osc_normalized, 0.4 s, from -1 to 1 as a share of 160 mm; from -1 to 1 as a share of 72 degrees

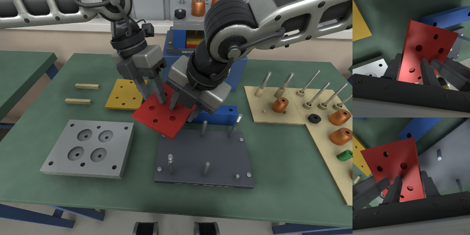R 371 -16 119, 15 26 -95, -49 -82 -30, 42. L 415 57 123, -16 -27 -95, -48 -82 31, 42. Base. Head 0 52. Camera 116 0 418, 62 0 -79, 0 -100 0

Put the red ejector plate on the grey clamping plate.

[0.000, 0.004, 0.001, 0.000, 0.000, 0.000, 0.29, 0.000, 0.000, 0.000, 0.000, 0.000, 0.000, 0.29, 0.094, -0.003, -0.086, 0.000, 0.000]
